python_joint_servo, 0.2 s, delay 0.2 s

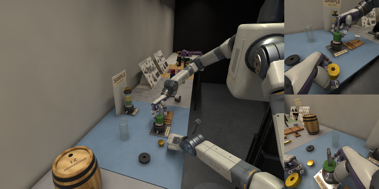R joints 48 44 -83 104 60 -26 46, 458 -20 106, -27 54 -80, 90 44 0, 27, tips 15 18 124, 15 75 125, 6 45 62, -10 43 56, -22 41 51. L joints -14 43 -36 117 34 -28 39, 326 89 32, -12 -59 -80, -98 21 0, 40, tips 15 -9 125, 15 -84 125, 6 -44 74, -10 -40 67, -21 -39 60. Torso joints 873. Base. Camera 283 722 608, 32 -85 -42, -94 -34 -4
right.servo_j([0.846, 0.767, -1.457, 1.810, 1.040, -0.446, 0.804])
right.gripper.move(0.027)
right.move_thumb(0.015, 0.018, 0.124)
right.move_index(0.015, 0.075, 0.125)
right.move_middle(0.006, 0.045, 0.062)
right.move_ring(-0.010, 0.043, 0.056)
right.move_little(-0.022, 0.041, 0.051)
left.servo_j([-0.240, 0.758, -0.629, 2.037, 0.590, -0.489, 0.682])
left.gripper.move(0.040)
left.move_thumb(0.015, -0.009, 0.125)
left.move_index(0.015, -0.084, 0.125)
left.move_middle(0.006, -0.044, 0.074)
left.move_ring(-0.010, -0.040, 0.067)
left.move_little(-0.021, -0.039, 0.060)
torso.move(0.873)
base.move(0.000, 0.000, 0.000)

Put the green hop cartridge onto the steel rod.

right.servo_j([0.843, 0.764, -1.461, 1.798, 1.045, -0.437, 0.794])
right.gripper.move(0.012)
right.move_thumb(0.016, 0.029, 0.122)
right.move_index(0.016, 0.063, 0.123)
right.move_middle(0.006, 0.044, 0.063)
right.move_little(-0.021, 0.041, 0.051)
left.move_thumb(0.015, -0.010, 0.124)
left.move_middle(0.006, -0.044, 0.075)
left.move_little(-0.021, -0.040, 0.060)
base.move(0.000, 0.000, 0.001)
